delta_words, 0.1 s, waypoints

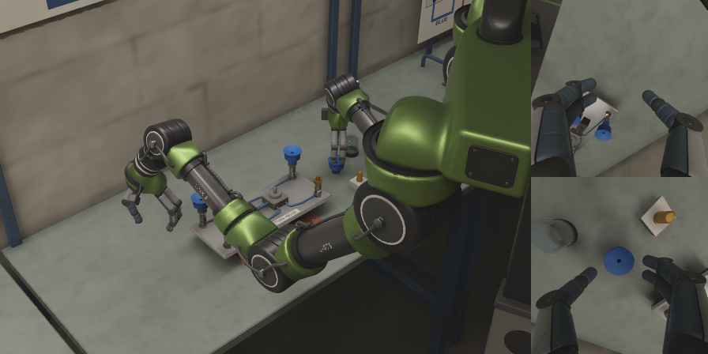R 178 1212 1736, 0 100 -6, -1 -6 -100, 63, tips 0 -41 146, 12 40 147, -12 39 147. L -266 1078 1285, 7 100 -2, -95 7 30, 64, tips 0 41 145, 12 -40 146, -12 -40 146. Base. Camera 1284, -1 60 80, 100 2 0

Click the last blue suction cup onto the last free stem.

R down 35 away 1t500501500i500500500m500500500 L right 0 open 1t500500500i500500500m500500500 B501500500
